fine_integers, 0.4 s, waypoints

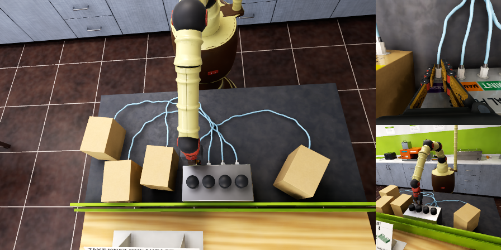R 689 -218 59, 4 -1 -100, 22 97 0, 17. Base. Camera 940 -187 1148, -38 -2 -93, 22 97 -11
68875,-21833,5929,3480,30799,-52,1703,0,0,0

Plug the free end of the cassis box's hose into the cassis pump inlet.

70359,-21982,6308,3450,30710,-54,0,9,-6,1
